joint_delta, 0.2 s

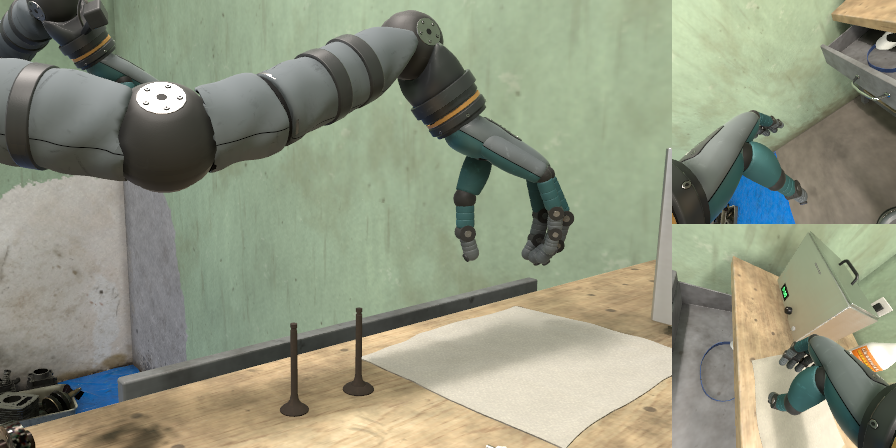R joints 73 39 -41 54 33 -82 37, 613 -396 977, -1 1 -100, 81 -59 -2, 46, tips 15 15 125, 21 75 126, 4 78 125, -12 79 122, -27 80 109. L joints 96 38 -73 121 68 -99 77, 431 79 1051, 0 0 -100, -100 0 0, 96, tips 15 12 123, 21 -106 124, 4 -106 125, -13 -107 122, -28 -104 102. Torso joints 705. Camera 74 -825 1123, 60 78 -18, 80 -60 0

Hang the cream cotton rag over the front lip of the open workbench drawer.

R516443486371457576518494t500504500i500499500m500497500r500497500l500496500 L498521506508504503488500
